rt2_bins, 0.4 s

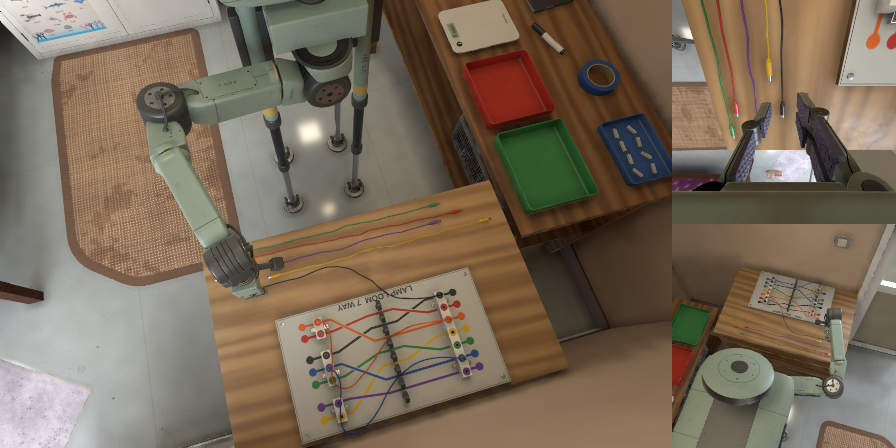R 631 -276 74, 0 1 -100, 100 0 0, 32. Base. Camera 851 -136 1038, -31 8 -95, 26 96 0

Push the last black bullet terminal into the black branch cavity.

0 126 121 120 128 128 128 188 128 128 128
